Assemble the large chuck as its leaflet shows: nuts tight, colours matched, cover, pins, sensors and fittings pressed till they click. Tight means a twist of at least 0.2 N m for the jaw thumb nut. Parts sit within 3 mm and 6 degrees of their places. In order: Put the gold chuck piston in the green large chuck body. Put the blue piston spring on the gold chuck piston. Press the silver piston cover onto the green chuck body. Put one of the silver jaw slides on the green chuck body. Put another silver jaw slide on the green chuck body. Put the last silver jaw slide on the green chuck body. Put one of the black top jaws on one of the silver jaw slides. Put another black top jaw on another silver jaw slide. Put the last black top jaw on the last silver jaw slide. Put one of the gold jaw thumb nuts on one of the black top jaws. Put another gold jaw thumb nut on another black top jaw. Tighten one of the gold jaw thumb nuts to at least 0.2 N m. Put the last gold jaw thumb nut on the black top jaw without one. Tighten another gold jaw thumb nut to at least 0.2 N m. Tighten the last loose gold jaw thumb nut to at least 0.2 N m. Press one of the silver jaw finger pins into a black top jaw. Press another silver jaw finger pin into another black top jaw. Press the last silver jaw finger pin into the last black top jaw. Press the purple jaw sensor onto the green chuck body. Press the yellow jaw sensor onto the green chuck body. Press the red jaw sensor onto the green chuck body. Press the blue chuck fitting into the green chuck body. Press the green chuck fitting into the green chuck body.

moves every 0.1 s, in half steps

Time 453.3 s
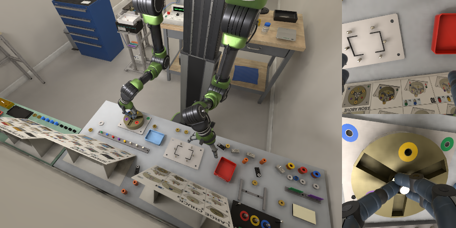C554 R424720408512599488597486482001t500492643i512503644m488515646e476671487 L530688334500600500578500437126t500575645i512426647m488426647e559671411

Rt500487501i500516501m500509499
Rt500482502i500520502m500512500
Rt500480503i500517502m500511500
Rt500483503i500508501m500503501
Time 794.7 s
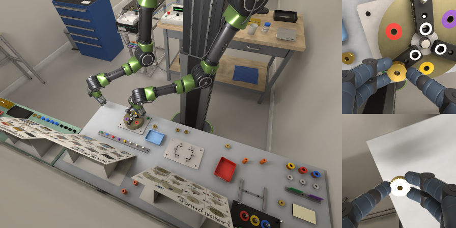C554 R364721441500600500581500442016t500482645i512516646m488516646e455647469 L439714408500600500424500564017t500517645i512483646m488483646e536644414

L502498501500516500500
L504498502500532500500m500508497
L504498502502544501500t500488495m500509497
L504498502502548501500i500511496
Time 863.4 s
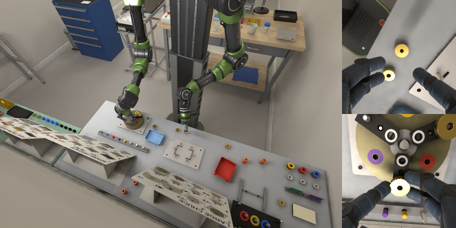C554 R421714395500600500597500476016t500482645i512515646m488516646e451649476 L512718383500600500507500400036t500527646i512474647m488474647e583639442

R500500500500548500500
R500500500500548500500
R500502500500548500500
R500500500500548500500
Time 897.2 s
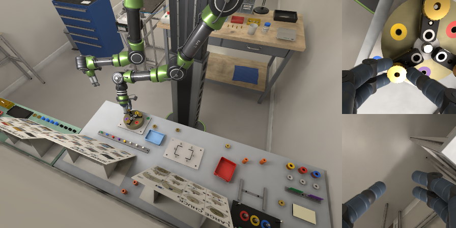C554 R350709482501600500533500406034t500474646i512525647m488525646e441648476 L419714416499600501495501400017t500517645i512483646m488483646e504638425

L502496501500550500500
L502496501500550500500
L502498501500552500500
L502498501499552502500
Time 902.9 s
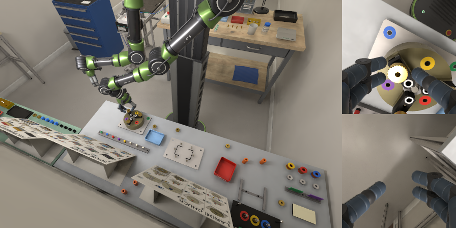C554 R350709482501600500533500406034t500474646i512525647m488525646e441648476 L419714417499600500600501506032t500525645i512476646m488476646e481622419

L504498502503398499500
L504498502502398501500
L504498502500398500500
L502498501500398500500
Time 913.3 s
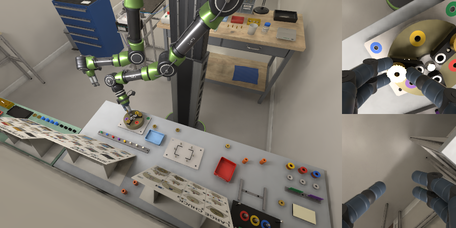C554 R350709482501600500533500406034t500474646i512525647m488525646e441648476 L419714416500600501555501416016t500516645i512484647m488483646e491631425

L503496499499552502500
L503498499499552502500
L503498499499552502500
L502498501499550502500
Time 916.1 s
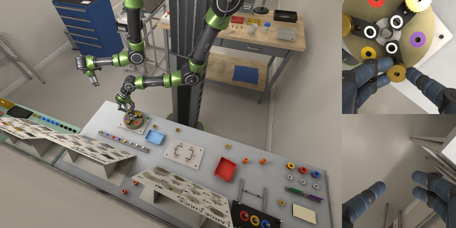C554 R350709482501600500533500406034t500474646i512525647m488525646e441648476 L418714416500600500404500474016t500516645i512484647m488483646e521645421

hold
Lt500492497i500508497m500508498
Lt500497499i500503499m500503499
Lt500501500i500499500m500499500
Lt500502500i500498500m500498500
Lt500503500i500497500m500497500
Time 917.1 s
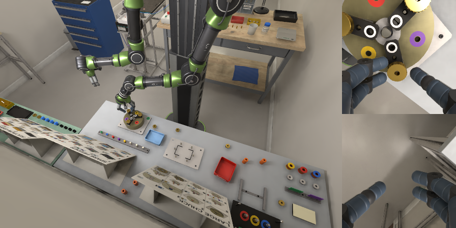C554 R350709482501600500533500406034t500474646i512525647m488525646e441648476 L418714416499600500404500473031t500524645i512477647m488476647e521645421

hold
L504498502500496500500
L504498502500468500500
L504498500500436500500
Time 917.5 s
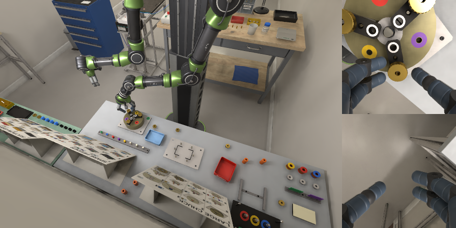C554 R350709482501600500533500406034t500474646i512525647m488525646e441648476 L419714416500600500406500465032t500525645i512475647m488476647e521645421

L504498500500412500500
L503498499500402500500
L503498499500398500500
L503498499500396500500
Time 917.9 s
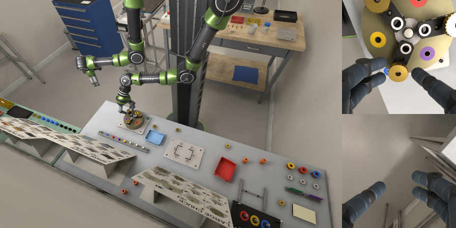C554 R350709482501600500533500406034t500474646i512525647m488525646e441648476 L419714416500600501439501421032t500525645i512475647m488476647e516644423

L503498499500396500500
L503498499500398500500
L502498501498398499500
L504498502498398499500
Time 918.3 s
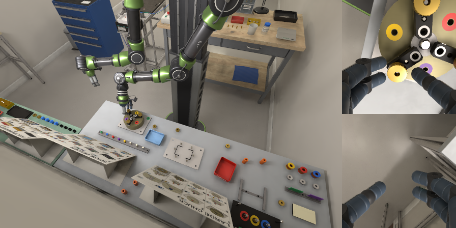C554 R350709482501600500533500406034t500474646i512525647m488525646e441648476 L419714416499600501493501400032t500525645i512475647m488476647e506640425

L504496502498398499500
L504496502501398498500
L504496502501398498500
L504498502501398498500
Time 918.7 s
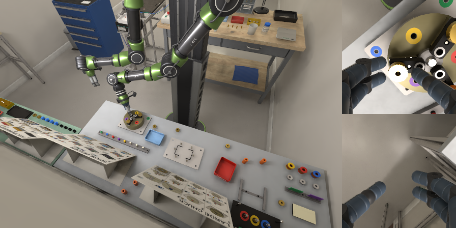C554 R350709482501600500533500406034t500474646i512525647m488525646e441648476 L419714416499600501550501413032t500525645i512475647m488476647e495633425

L504498500501398498500
L504498500501398498500
L504496502501398498500
L504496502501398498500
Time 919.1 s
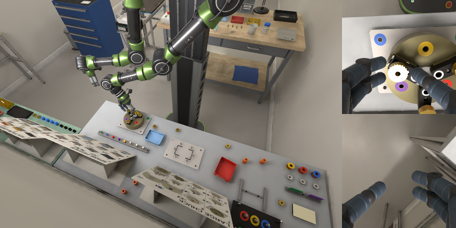C554 R350709482501600500533500406034t500474646i512525647m488525646e441648476 L419714417499600501590501456032t500525645i512475647m488476647e485626423

L504496502500398500500
L504498502500398500500
L504498502501398498500
L504498502503398499500
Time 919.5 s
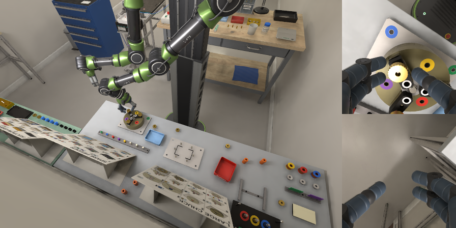C554 R350709482501600500533500406034t500474646i512525647m488525646e441648476 L419714417499600500599501513032t500525645i512475647m488476647e481622419

L504496502503398499500
L502496501502398501500
L502498501502398501500
L502498501502396501500
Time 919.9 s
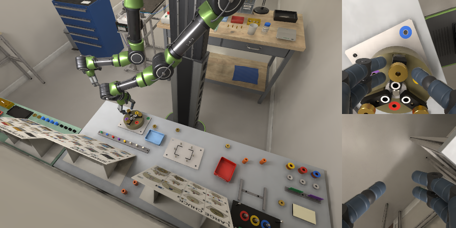C554 R350709482501600500533500406034t500474646i512525647m488525646e441648476 L418714417499600500576501566032t500525645i512475647m488476647e485626415

L504498502503398499500
L504498502503398499500
L502498501503398499500
L503498499500398500500
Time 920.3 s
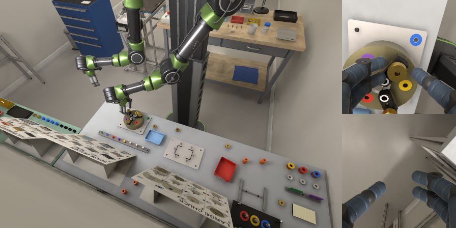C554 R350709482501600500533500406034t500474646i512525647m488525646e441648476 L418714417500600500526500597032t500525645i512475647m488476647e495633413

L503498499500398500500
L502498501500398500500
L502500501502398501500
L502498501502398501500
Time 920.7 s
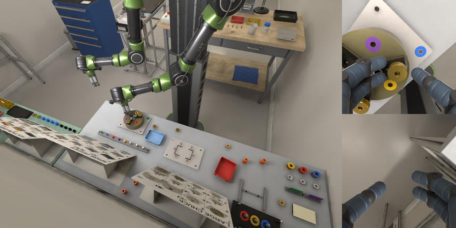C554 R350709482501600500533500406034t500474646i512525647m488525646e441648476 L418714417500600500468500595032t500525645i512475647m488476647e506639414

L503498499501398503500
L503498499501402503500
L502498501501430503500
hold
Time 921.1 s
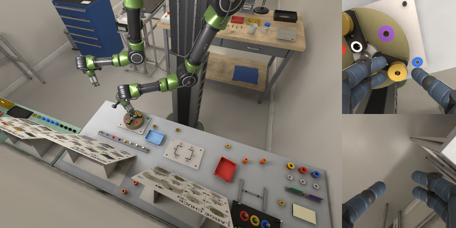C554 R350709482501600500533500406034t500474646i512525647m488525646e441648476 L418714417500600501427499568032t500525645i512475647m488476647e515643416

hold
hold
hold
hold
hold
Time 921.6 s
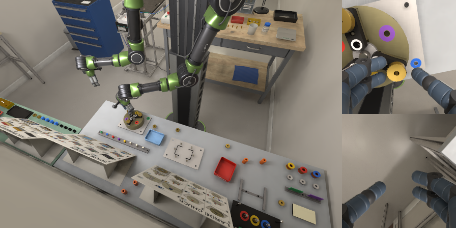C554 R350709482501600500533500406034t500474646i512525647m488525646e441648476 L418714417499600501425499566032t500525645i512475647m488476647e516644417

L504500500
hold
L504502500
L504500500
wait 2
Lt500498500i500503500m500503500
Lt500497499i500503499m500503499
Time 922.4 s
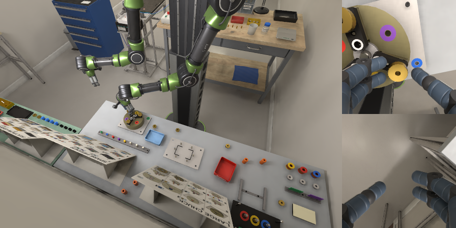C554 R350709482501600500533500406034t500474646i512525647m488525646e441648476 L418714416499600501425499566030t500524645i512476647m488477647e517644417

Lt500498500i500503500m500502500
Lt500496499i500504499m500503499
Lt500501500i500500501m500499500
Lt500500501i500499500m500500501
Lt500501501i500499500m500500501
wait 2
Lt500495500i500504500m500505500
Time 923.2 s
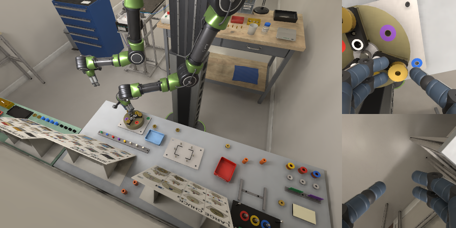C554 R350709482501600500533500406034t500474646i512525647m488525646e441648476 L418714416499600501425499566027t500523646i512478646m488479647e517644417

Li500505500m500506500
Lt500495500m500506500
Lt500499500i500505500m500506500
Li500505500m500501499
Lt500496498i500502499m500504498
Lt500490497i500504498m500507497
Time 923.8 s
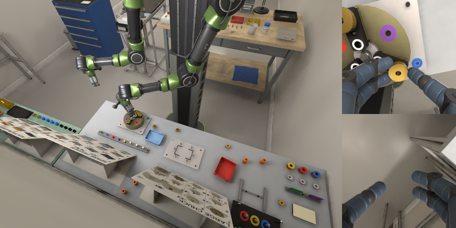C554 R350709482501600500533500406034t500474646i512525647m488525646e441648476 L419714416499600501425499566018t500519646i512484647m488483647e517644417

Lt500487495i500507497m500510497
Lt500490497i500506498m500508498
Lm500509497
hold
L504498502500508500500
L504500502500524500500
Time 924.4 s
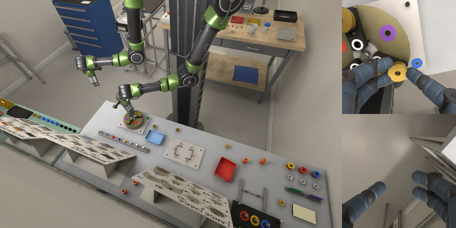C554 R350709482501600500533500406034t500474646i512525647m488525646e441648476 L418714417499600500425499567017t500518645i512484646m488484647e516644417

L502500501500538500500
L502500501500546500500
L502498501500550500500
L504498502500552500500
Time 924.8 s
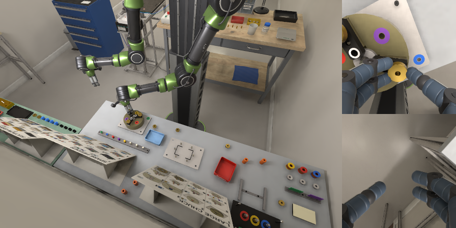C554 R350709482501600500533500406034t500474646i512525647m488525646e441648476 L418714417500600500443500582017t500518645i512484646m488484647e513642416

L504498502500552500500
L504498502500552500500
L504498502500550500500
L504500502500550500500
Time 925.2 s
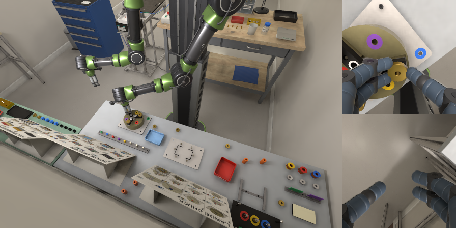C554 R350709482501600500533500406034t500474646i512525647m488525646e441648476 L419714417500600500470500595017t500517645i512483646m488484647e508640414

L504500502500550500500
L504500502500552500500
L504498502500552500500
L504498502500552500500
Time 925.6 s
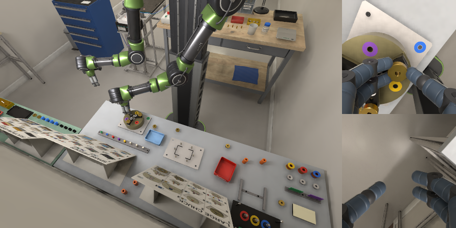C554 R350709482501600500533500406034t500474646i512525647m488525646e441648476 L419714417499600500499500600017t500517645i512483646m488484647e502637413

L504498500500550500500
L504498500500550500500
L504498500500550500500
L504500500500552500500
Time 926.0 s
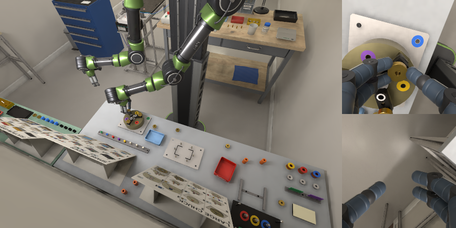C554 R350709482501600500533500406034t500474646i512525647m488525646e441648476 L419714417499600500528500596017t500517645i512483646m488484647e497634413

L504498502500552500500
L504498502500550500500
L504498502500550500500
L504498502500550500500
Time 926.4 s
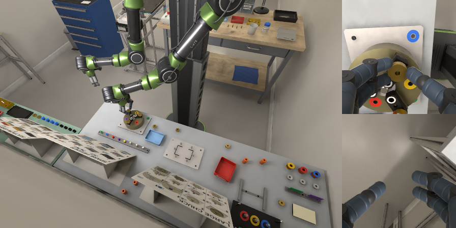C554 R350709482501600500533500406034t500474646i512525647m488525646e441648476 L419714417499600500554500584017t500517645i512483646m488484647e491630413

L504498502498552499500
L504498502498552499500
L504498502500552500500
L504498500500550500500t500490496i500508497
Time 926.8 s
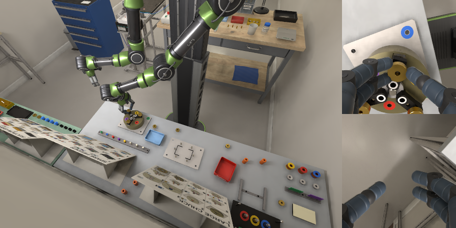C554 R350709482501600500533500406034t500474646i512525647m488525646e441648476 L419714417499600500577500564017t500517645i512483646m488484647e486626414

L506498501500550500500t500489496i500509497m500510497
L506498501500550500500t500487495i500510496m500511496
L504498500500552500500t500492497i500507497m500508497
L504498500498552499500
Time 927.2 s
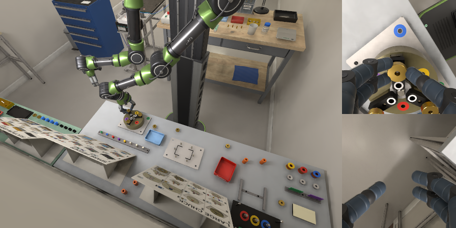C554 R350709482501600500533500406034t500474646i512525647m488525646e441648476 L419714417499600501592500540016t500517645i512484646m488484647e483624416

L504498500497550501500
L506498501497550501500i500507498
L506498501500550500500
L504498500500552500500
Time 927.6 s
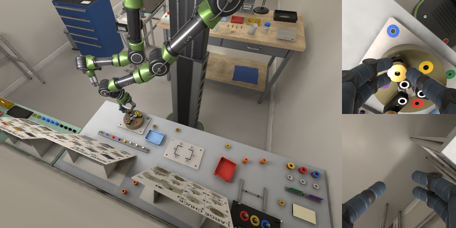C554 R350709482501600500533500406034t500474646i512525647m488525646e441648476 L419714417499600500599501511017t500517645i512483646m488484647e481622418

L504498500500552500500
L504498500500552500500
L504498500500550500500
L504498500498550499500
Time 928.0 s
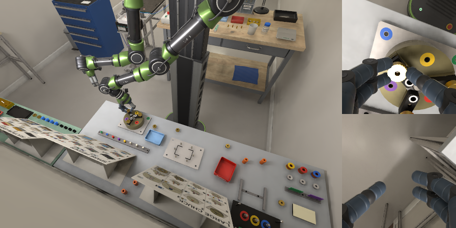C554 R350709482501600500533500406034t500474646i512525647m488525646e441648476 L419714416499600501598501482017t500517645i512483646m488484647e481623420

L504498500497550501500
L504498500497552501500
L504498500499552502500t500490497i500508497m500509497
L504498500500550500500t500489496i500509497m500510497
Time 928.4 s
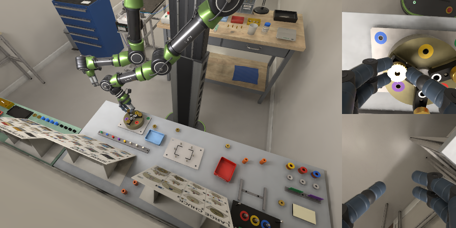C554 R350709482501600500533500406034t500474646i512525647m488525646e441648476 L419714416499600501589501454016t500517645i512483646m488483647e484625423

L503498499500550500500t500490497i500508497m500509497
L503498499500550500500t500492497i500507497
L503498499499552502500
L503498499499552502500t500491497i500508497
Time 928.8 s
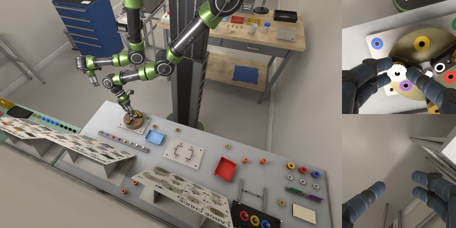C554 R350709482501600500533500406034t500474646i512525647m488525646e441648476 L419714416499600501572501430016t500517645i512483646m488483647e488629424

L504498500497552501500t500492497
L504498502497550501500t500491497
L504498502499550502500t500492497i500507497
L502498501500550500500t500491497i500508497
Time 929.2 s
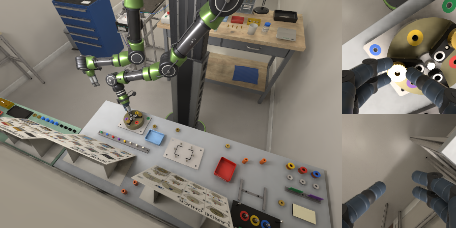C554 R350709482501600500533500406034t500474646i512525647m488525646e441648476 L419714416499600501548501412016t500517645i512484646m488483647e494632425

L503498499500550500500t500492497i500507498
L503498499500552500500
L503498499499552502500
L502498501499552502500t500490497i500508497
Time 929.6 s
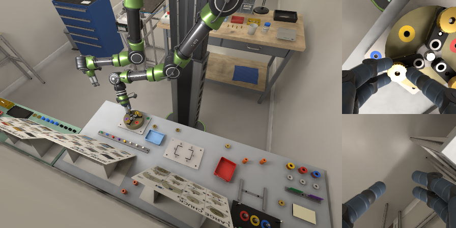C554 R350709482501600500533500406034t500474646i512525647m488525646e441648476 L419714416500600501521501402016t500517645i512483646m488483647e499636425

L502498501499550502500t500491497
L502498501499550502500t500492497i500507497
L502498501499550502500t500491497
L502498501499550502500t500492497i500507498
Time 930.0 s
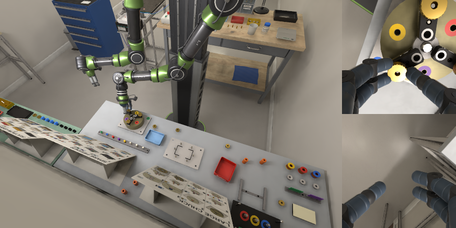C554 R350709482501600500533500406034t500474646i512525647m488525646e441648476 L419714416499600501492501400016t500517645i512484646m488484647e505639425

L502498501499552502500
L503498499500552500500
L503498499500552500500t500491497
L502498501500550500500
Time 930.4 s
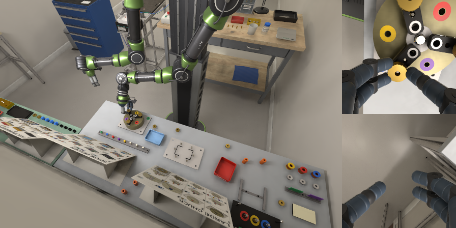C554 R350709482501600500533500406034t500474646i512525647m488525646e441648476 L419714416500600501463501407016t500517645i512484646m488484647e510641424

L502498501499550502500t500490497i500508497
L502498501499550502500t500491497i500507497
L502498501499550502500
L502498501499552502500i500506498
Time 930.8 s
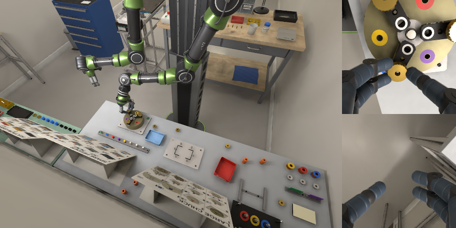C554 R350709482501600500533500406034t500474646i512525647m488525646e441648476 L419714416500600500438500422016t500517645i512484646m488484647e515643423

L502498501499552502500
L502498501499552502500
L502498501500550500500
L502498501500550500500
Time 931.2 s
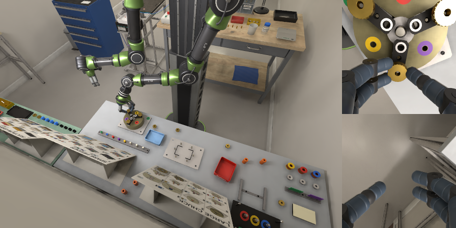C554 R350709482501600500533500406034t500474646i512525647m488525646e441648476 L419714416500600500417500444016t500517645i512484646m488484647e519644422

L502498501502550501500
L504498502501550503500
L502498501499542502500
L502498501499526502500
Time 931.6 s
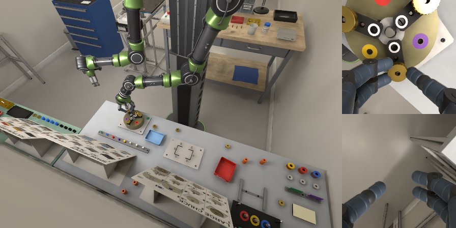C554 R350709482501600500533500406034t500474646i512525647m488525646e441648476 L419714416500600500405500469016t500517645i512484646m488484647e521645421

hold
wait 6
L502496501
hold
hold
